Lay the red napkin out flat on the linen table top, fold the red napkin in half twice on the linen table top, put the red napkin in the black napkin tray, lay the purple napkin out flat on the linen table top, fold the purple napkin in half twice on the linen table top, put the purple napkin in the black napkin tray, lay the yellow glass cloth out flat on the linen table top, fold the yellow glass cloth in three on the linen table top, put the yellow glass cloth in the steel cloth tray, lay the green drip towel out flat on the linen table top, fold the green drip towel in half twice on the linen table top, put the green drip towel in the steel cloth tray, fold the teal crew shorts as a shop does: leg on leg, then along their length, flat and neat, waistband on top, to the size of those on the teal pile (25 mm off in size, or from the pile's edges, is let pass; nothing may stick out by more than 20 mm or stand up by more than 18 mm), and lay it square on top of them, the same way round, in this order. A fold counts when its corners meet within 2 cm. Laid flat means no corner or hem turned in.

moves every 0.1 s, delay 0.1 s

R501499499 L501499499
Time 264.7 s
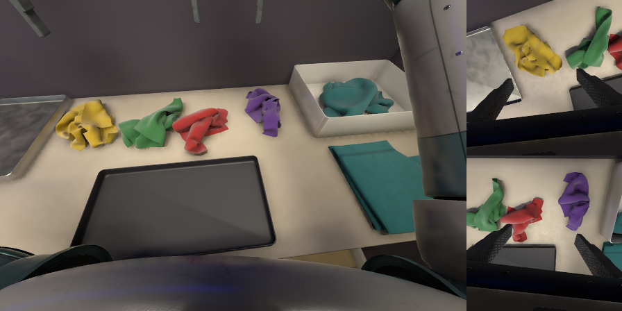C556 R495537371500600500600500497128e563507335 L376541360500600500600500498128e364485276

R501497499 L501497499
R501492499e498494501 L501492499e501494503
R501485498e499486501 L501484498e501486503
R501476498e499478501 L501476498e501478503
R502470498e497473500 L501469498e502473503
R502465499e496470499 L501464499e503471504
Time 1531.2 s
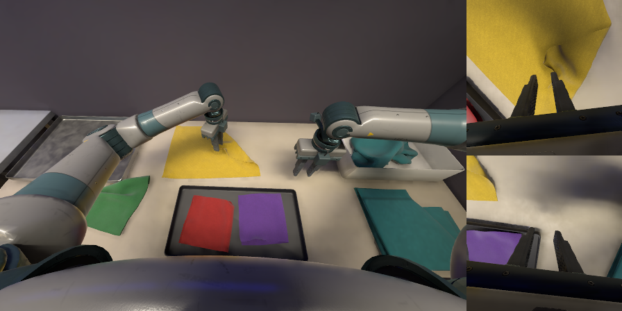C556 R563640327499600500600501496040e643563302 L482652367501600503540496591028e405600329

L497505513499507501482
L495509522499512501500
L495512527498516501491
L495516523498516501500
L496518516499514501500
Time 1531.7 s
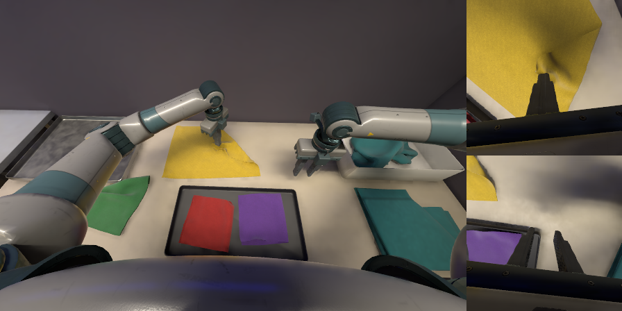C556 R563640327499600500600501496040e643563302 L481655374500600501553499585000e407598330

L497519507500510500500
L498519502500505500500
L498516498
L497512495
L494507491
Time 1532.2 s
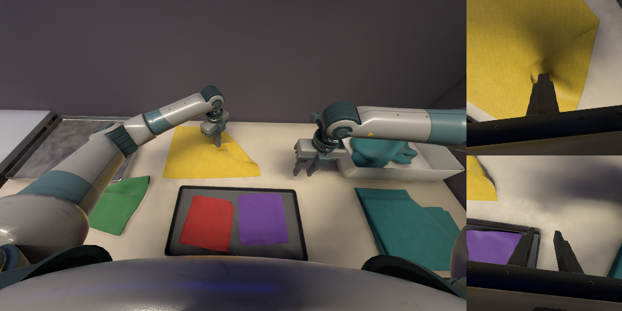C556 R563640327499600500600501496040e643563302 L480663377500600500561500579000e409600330

L490504489
L489501487
L488500487
L488499486
L488500487
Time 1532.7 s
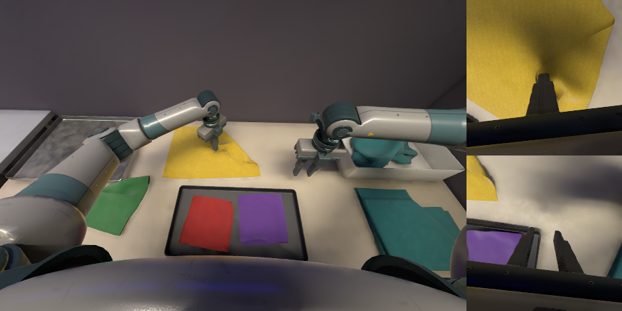C556 R563640327499600500600501496040e643563302 L476665373500600500561500579000e405602328

L489502488e488499495
L492503489
L494503492
L496503494
hold
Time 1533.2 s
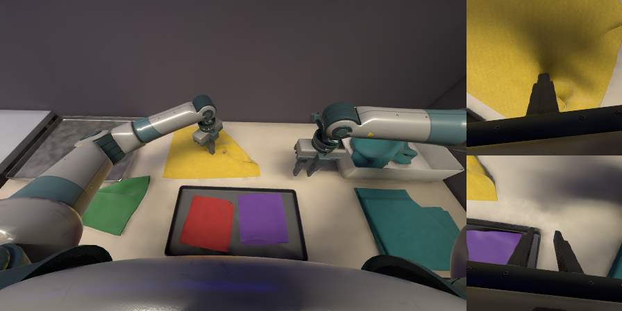C556 R563641327499600500600501496040e643563302 L473666368500600500561500579000e400602325

hold
hold
L499498499
L499494499500500500514
L500488500500500500510
L502481501500500500515
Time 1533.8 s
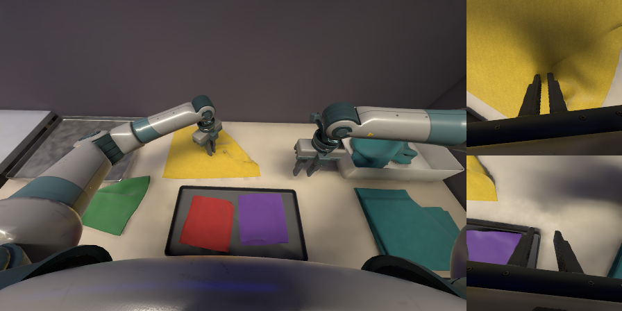C556 R563641327499600500600501496040e643563302 L472665368500600500561500579013e399602325

L504476504
L506475506500500500515
L507478507
L506482507
L504489504
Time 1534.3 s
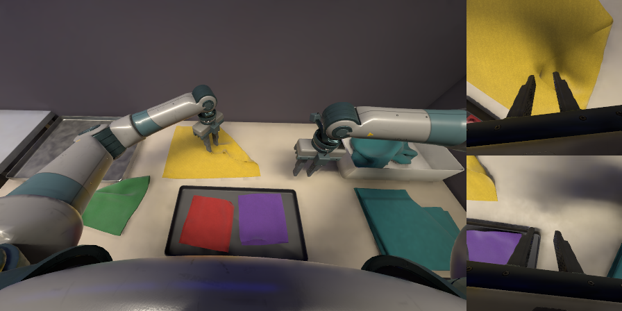C556 R563641327499600500600501496040e643563302 L474657370500600500561500579036e401599328

L501494502
L500497500
hold
hold
hold
L505500501500497500494
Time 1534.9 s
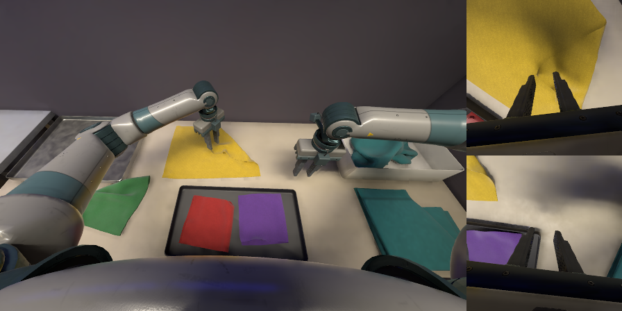C556 R563641327499600500600501496040e643563302 L475655371500600500561500579036e402597329

L512501502500493500482
L521504504500487500500
L526506505501482500490
L526509504501479500500
L522510503501478500494
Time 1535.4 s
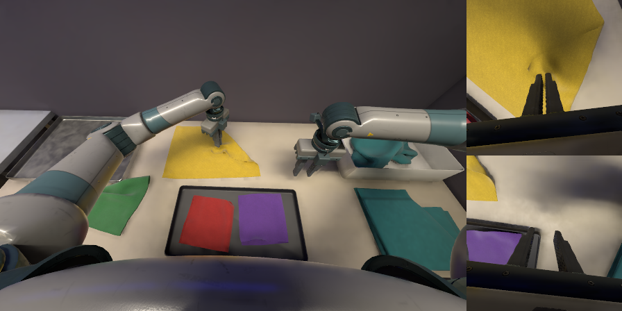C556 R563641327500600500600501496040e643563302 L482656373500600500549500587006e408599330

L516513501500482500500
L510515500500487500500
L505517498e507507498
L503516496
L501512491
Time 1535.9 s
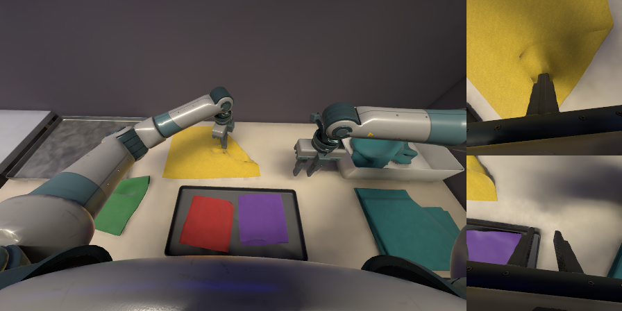C556 R563641327499600500600501496040e643563302 L488662374499600499529501596000e416603330

L500506487
L499503485
L498501485
L498502486
L497502488
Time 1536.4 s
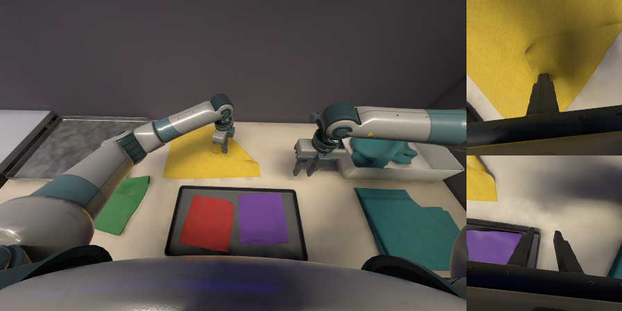C556 R563641327499600500600501496040e643563302 L488665369500600500529500596000e414606328

L497500491
L497496494
L498492496
L499490498
hold
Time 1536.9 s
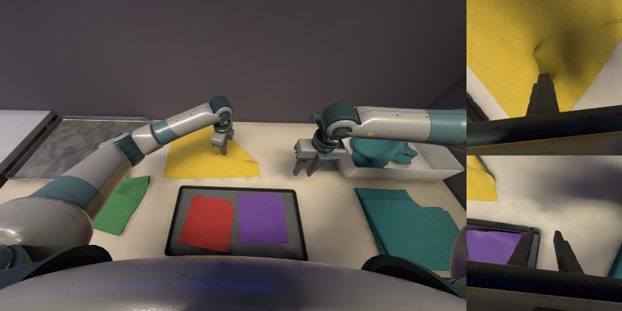C556 R563641327499600500600501496040e643563302 L487664366500600500529500596000e412607327

hold
hold
hold
R491499501501500499503 L497496500500499500514
R482499503502500499492 L495493500500498500510
R469500506503500500500 L491489502500497500500
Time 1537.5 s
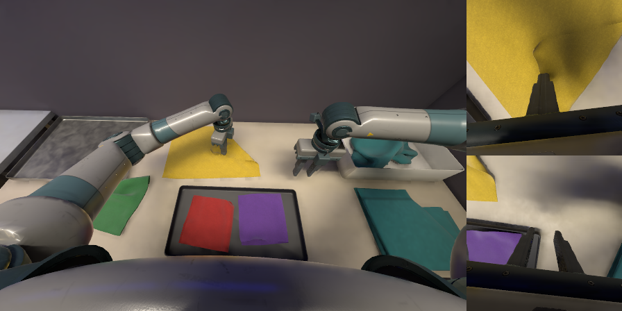C556 R561641327500600501600500496043e641563304 L487663366499600500529500596014e412606328

R460501509505500500491e468505534 L489486503500497499503
R453503511506500500500 L487485504500496499500
R451505512506500500494 L487485504500496500511
R450506511506500500500 L486485504500496500500
R451508511506500500494 L487486504500496500516
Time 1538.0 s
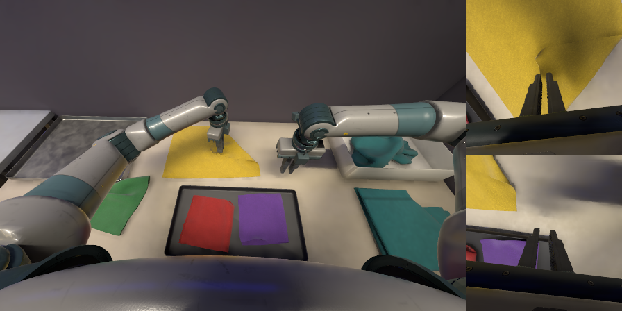C556 R547641331500600507600500496020e630565315 L483658367500600500524500597010e409604328

R451508511506500500500 L487486504500496500500
R452509511506500500496 L487487503500496500505e492491501
R452510510507500500500 L487488502500496500500
R452511511507500500500 L488489502500496500500
R452513510507500500500 L488491502500496500500
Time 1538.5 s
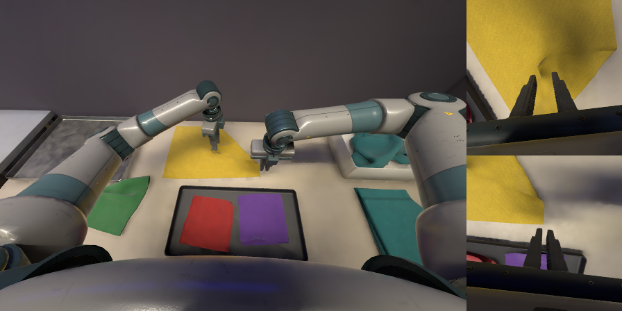C556 R527646336501599515600500496010e611571328 L478653369500600500519500598031e406601328

R453514510506500500500 L489491502500497500505
R454516509506500500500 L488492502500497500500
R456518509506500500497 L489492502500497500503
R457521509507500500500 L489493502500497500500
R461523508508500500491 L491493501500497500500
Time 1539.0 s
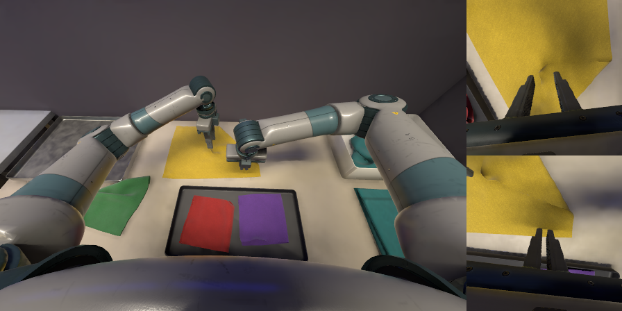C556 R508652340501597523600499496010e590578335 L473650370500600500514500599039e402600327

R472523506507499501500 L493495501500497501500
R484522503505499501500
R494519501
R499517500 L500498499501499500504
R501514499
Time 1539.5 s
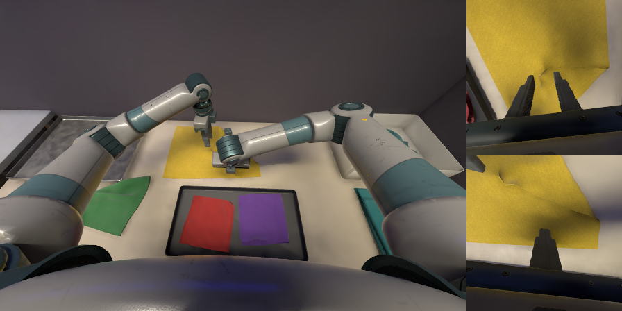C556 R497662343501595530600500497000e579585336 L471648371500600499511501599039e401599327

R501511499 L500499499500500500497
hold
hold
L501499499
hold
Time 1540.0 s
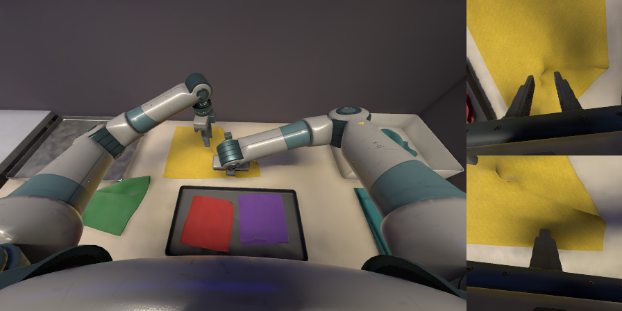C556 R497666343501595531600500497000e579588335 L471648371500600500510500599040e401599327

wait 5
L501499499
hold
hold
R500503497
R500503494
R500503490
R500503486
R500503484
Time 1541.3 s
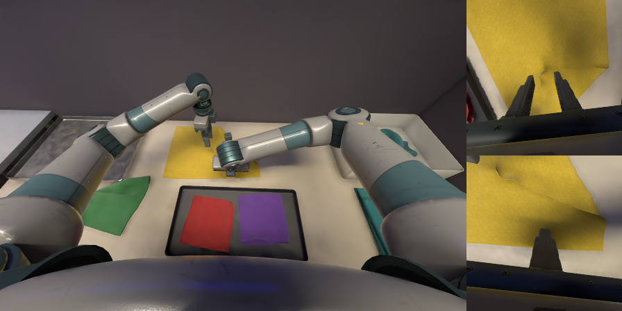C556 R497666342501595531600500497000e579588335 L471648371500600500510500599040e401599327

R500502484
R500502486
R501502488
hold
hold
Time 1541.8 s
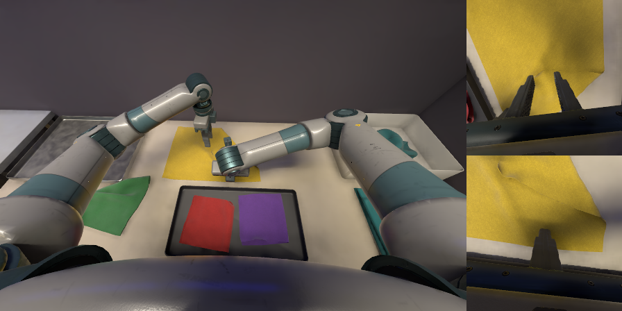C556 R497666337501595531600500497000e578589335 L471648371500600500510500599040e401599327

hold
hold
R501498497
R503492497498500500514
R508481496497500500508
R515471495495500500497
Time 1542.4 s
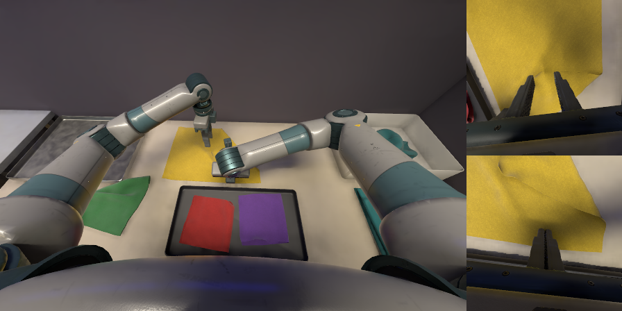C556 R497665336501595531600500497014e578589335 L471648371500600500510500599040e401599327

R529465493494500500500
R542463491492501500507
R553465490492501500500 L501499499
R558469489492500500507
R561474488492500500500
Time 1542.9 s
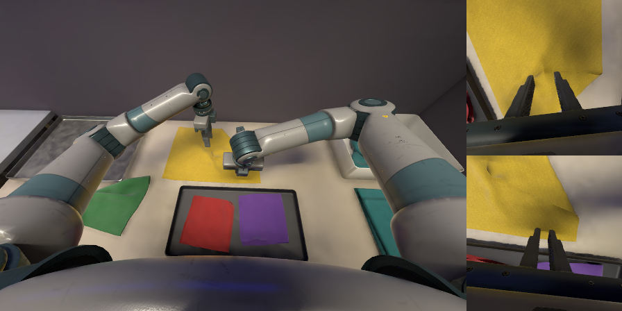C556 R509652334501597522600500496017e592579335 L471648371500600500510500599040e401599327

R563478487491500500511
R564482487491500500500
R564486489491500500506
R555491490493500500500
R544495492494500500500
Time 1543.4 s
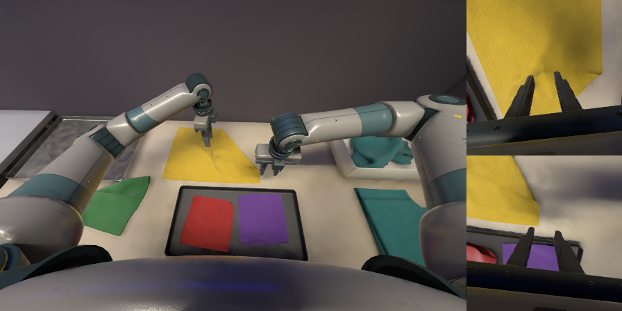C556 R535643329500599511600501496041e619570323 L471648371500600500510500599040e401599327

R526497495
R513498497
hold
hold
hold
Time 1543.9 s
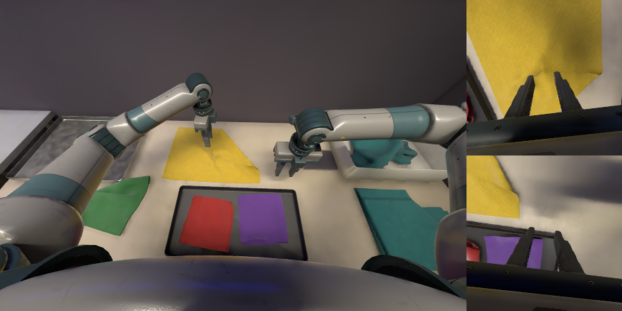C556 R546642328500600505600501496041e630567315 L471648371500600500510500599040e401599327

L503502497501504500494
L507506494501508500483
L511511491500514500500
L514515489500519500489
L514518489500522500500
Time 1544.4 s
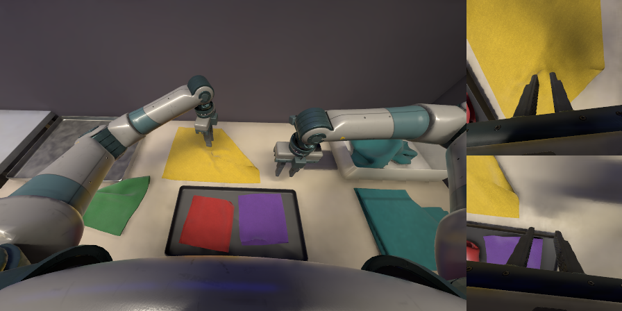C556 R547642327500600505600500496041e630567315 L473650370500600500518500598023e402600327

L512520490500523499488
L508520493500522500500
L505520495500520500500
L502520497500514500500e501503499
L500520498
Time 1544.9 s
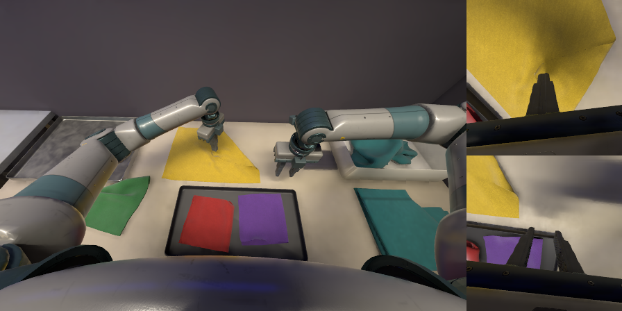C556 R547642328500600505600500496041e630567315 L477658367499600500547500588000e404602327

L496515497
R499499499 L493510495
L491505493
L490503492
L490504492
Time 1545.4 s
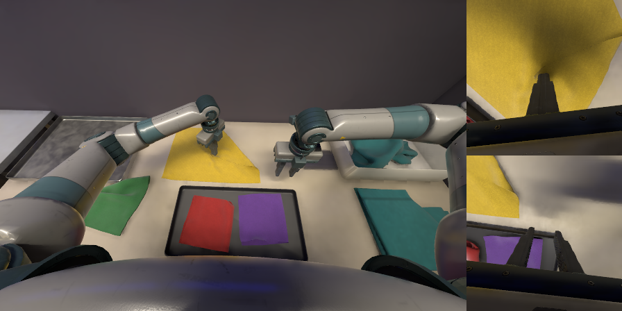C556 R546642327500600505600500496041e630567315 L476664366500600500553500585000e402604325

L491505493
L494505495
L497504497
L499503499
hold
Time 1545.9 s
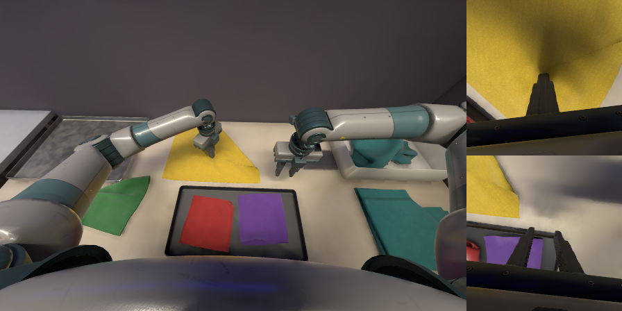C556 R546642328500600505600500496041e630567315 L473666363500600500553500585000e399605323

hold
L499501499
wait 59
L499498499
L499495499500500500514
L499490499500498500508
L499486499500496500509
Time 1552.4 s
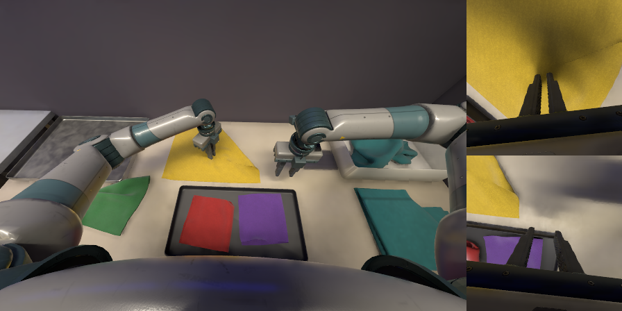C556 R546642328500600505600500496041e630567315 L473666363500600500553500585013e398605323

L500484500500491500500
L500485500500486500515
L501487501500482500500
L501489502500481500507
L501491502500484500500
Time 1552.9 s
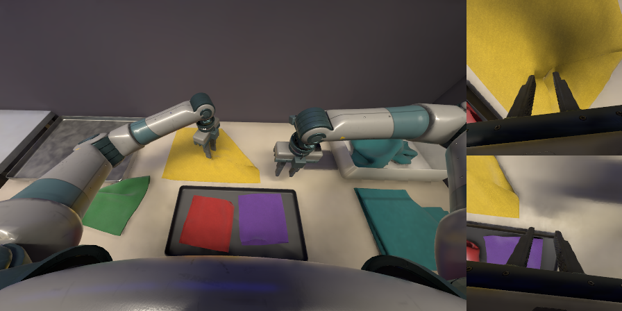C556 R546642328500600505600500496041e630567315 L473660364500600500538500593043e399604324

L501494502501487500500
L501496501
hold
L500499499500499500500
L499499499
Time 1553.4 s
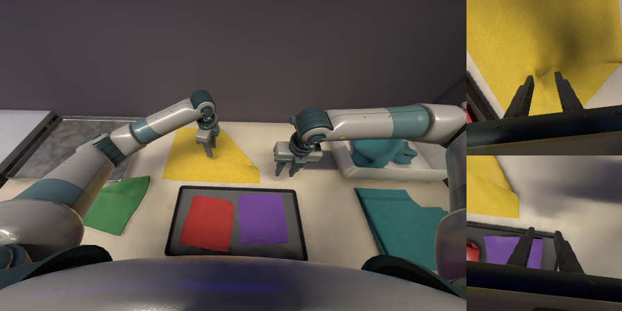C556 R546642328500600505600500496041e630567315 L473658365500600500524500597043e400605324

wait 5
L499499499
hold
hold
hold
L500499499500504500503e499496503
L500499499500508500494
L500500499500514500500
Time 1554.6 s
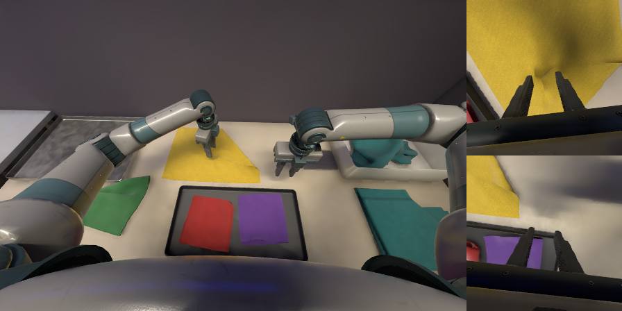C556 R546642328500600505600500496041e630567315 L473658365500600500526500596044e400604324

L500500499500519500495
L499501499500522500500
L499501499500524500496
L500501499500524500500
L500502499500524500495
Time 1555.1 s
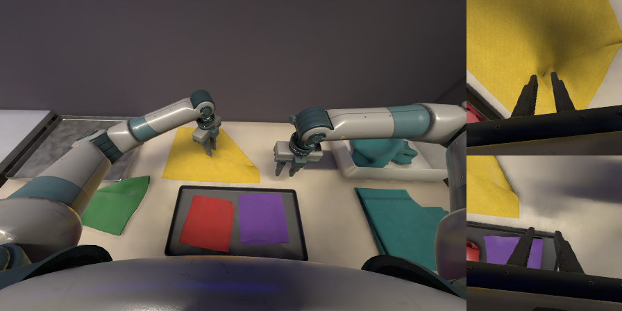C556 R546642328500600505600500496041e630567315 L473658365500600500552500585028e399602325

L500503499500524500500
L499503499500523500500
L499504499500521500500
L499505498500518500500
L499508499500512500500
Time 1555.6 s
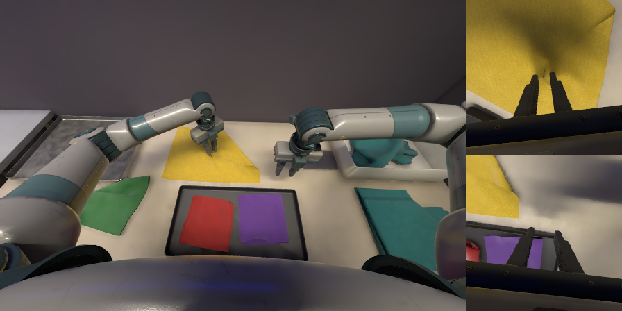C556 R546642328500600505600500496041e630567315 L473660365500600500577500564023e398600326

L500510499500506500503e501500500
L500511499
L500509499500501500494
hold
L500502499
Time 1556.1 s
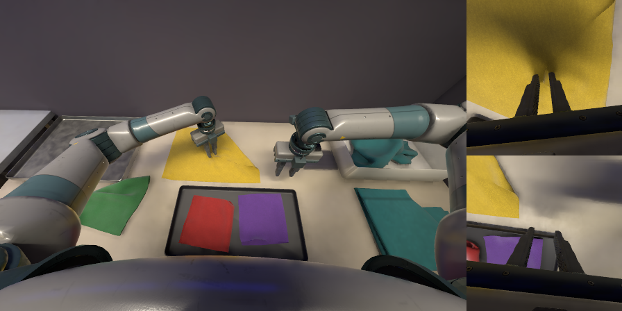C556 R546642328500600505600500496041e630567315 L473664365500600500582500557020e398600325

hold
hold
hold
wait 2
L499499499500500500497
hold
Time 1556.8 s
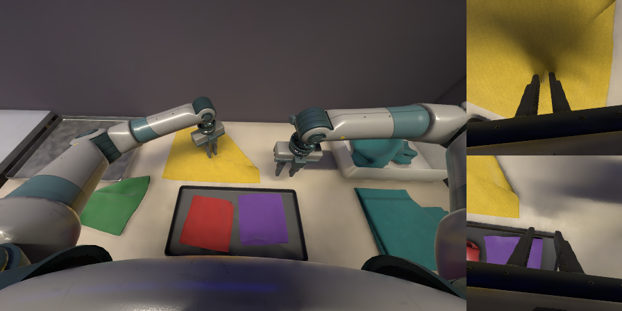C556 R546642327500600505600500496041e630567315 L473665364500600500582500557017e398600325

L499500499500500500496
hold
L499500499500500500497
hold
L499499499500500500495
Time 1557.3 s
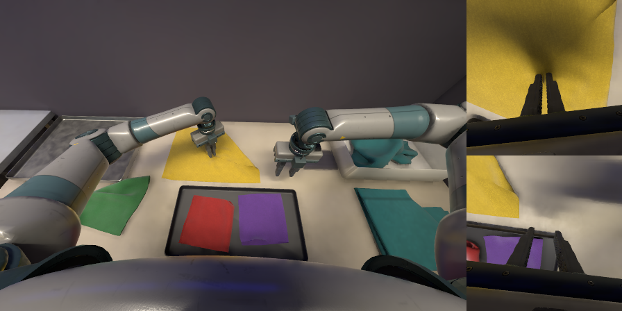C556 R546642328500600505600500496041e630567315 L473665364500600500582500557009e398601325

hold
hold
L500499499
hold
hold
L499499500
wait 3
L500492499
L501485499
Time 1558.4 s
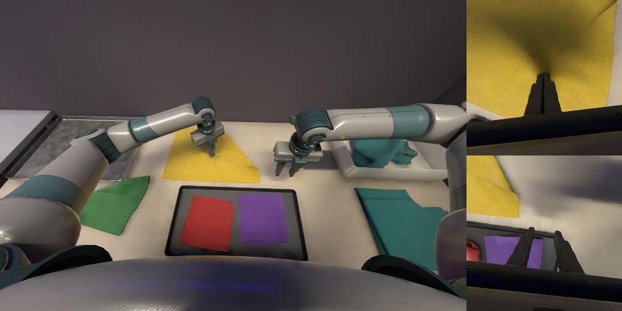C556 R546642327500600505600500496041e630567315 L473665365500600500582500557002e398600325

L502480500
L502479500
L501485500
hold
hold
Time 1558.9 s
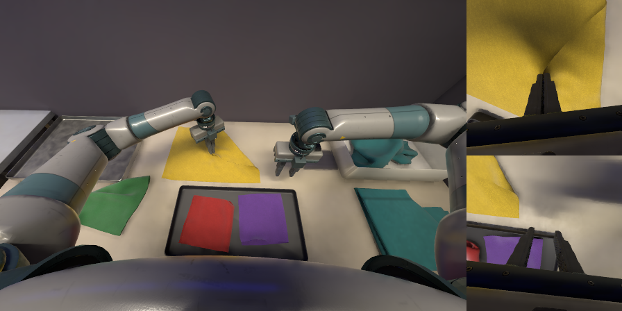C556 R546642328500600505600500496041e630567315 L473658365500600500582500557002e398598327

hold
hold
L502493501500499499500
L506486503501499499500
L511476507502499498500
L516469511502499498500
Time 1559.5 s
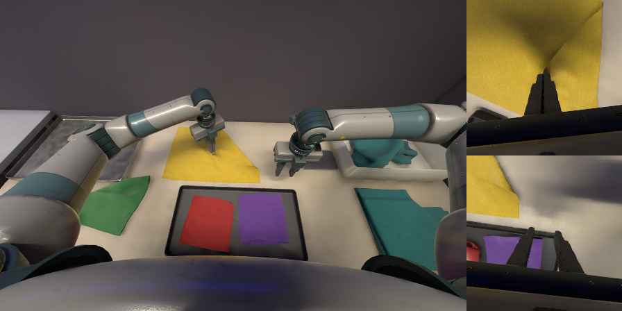C556 R546642327500600505600500496041e630567315 L474656366500600500582500558002e398597327

L521464515502499497500
L526464518503499496500
L529465521504499495500
L532468523504500494500
L535473526505500494500e526485514
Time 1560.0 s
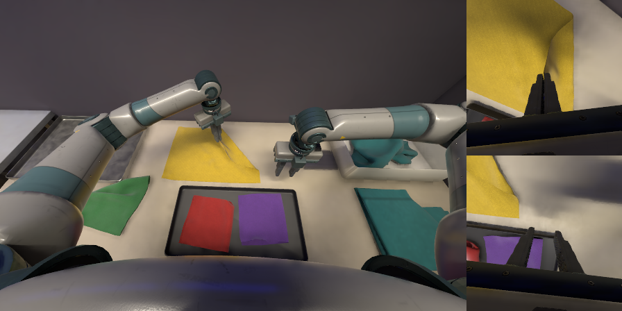C556 R546642327500600505600500496041e630567315 L483643372505600504581494559002e405592332

L538478528505500493500
L541485529506500493500
L541491530506500493500
L541501529506500492500
L540509529506500492500
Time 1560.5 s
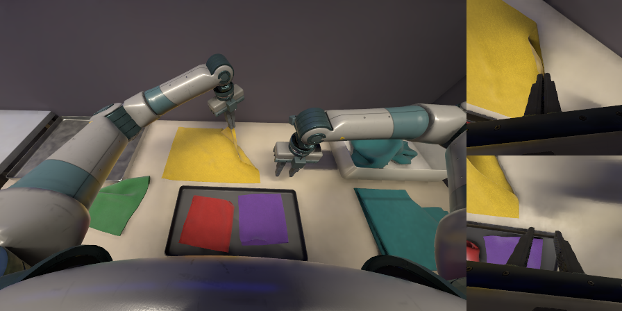C556 R546642327500600505600500496041e630567315 L499635384514599510580483558002e416588338

L537518527506500492500
L535523525506500493500
L531527522506500493500
L529529519506500494500
L525531518505500494500e519515496
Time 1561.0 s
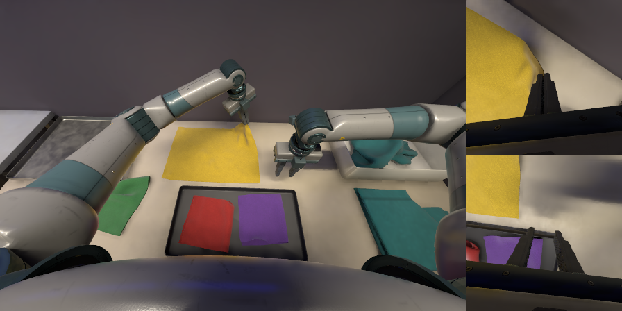C556 R546642327500600505600500496041e630567315 L514642395524596517577471556002e428592338

L523531516505500494500
L518529515505499495500
L515526512504500495500
L511524509504500496500
L509523507503500496500
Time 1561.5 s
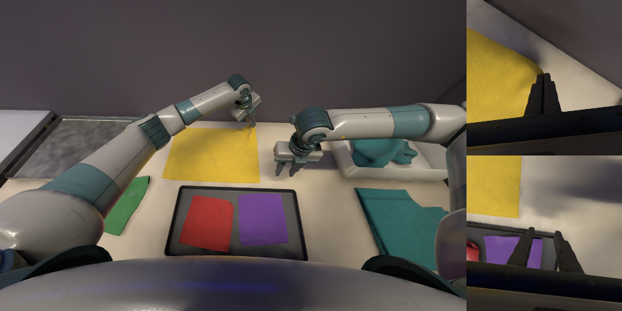C556 R546642327500600505600500496041e630567315 L524654402530593523575462554002e435597336

L508520505503500497500
L506517504502500497500
L504513503502500498500
L502509501
L501505500
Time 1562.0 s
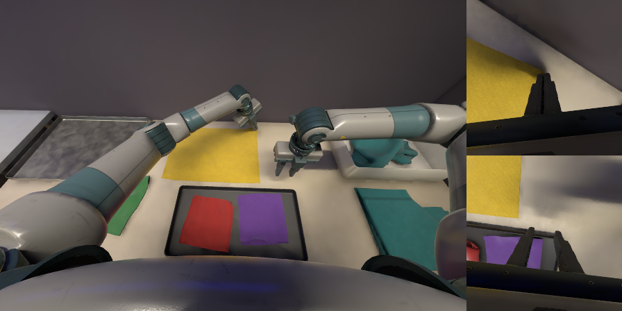C556 R546642327500600505600500496041e630567315 L527663405534590525573457553002e438602334

hold
hold
hold
L499501499
L499502499
hold
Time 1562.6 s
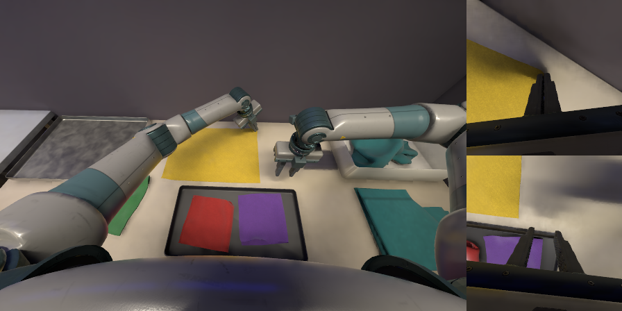C556 R546642327500600505600500496041e630567315 L528664405535590526573457553002e438603333

hold
L500499499499500501508
L501496499499500502517
L501493499498503505500
L500491499497507508507
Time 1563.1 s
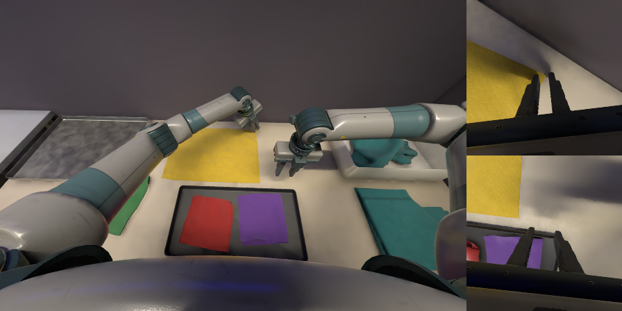C556 R546642328500600505600500496041e630567315 L528664406534591525574458553019e439602334

L500486499497511511500
L499483499498513512506
L498483497498515512500
R499499499 L497484497499516512505
L496486497499517512500
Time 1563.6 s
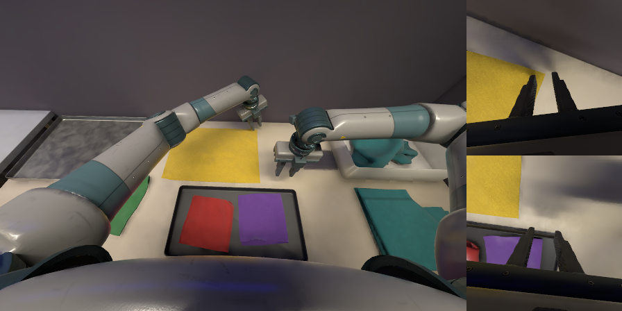C556 R546642327500600505600500496041e630567315 L528658405522596517588473539036e448592338

L496488497499517512506
L497490496498517512500
L497491495499517512503
L497493495499515510500e522482502
L497494496499511508500
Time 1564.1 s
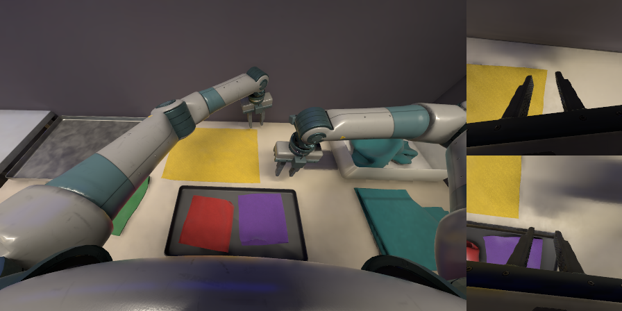C556 R546642327500600505600500496041e630567315 L527655404510599511598488518045e456586339

L497496497499507505500
L498498498500503502500
hold
hold
hold
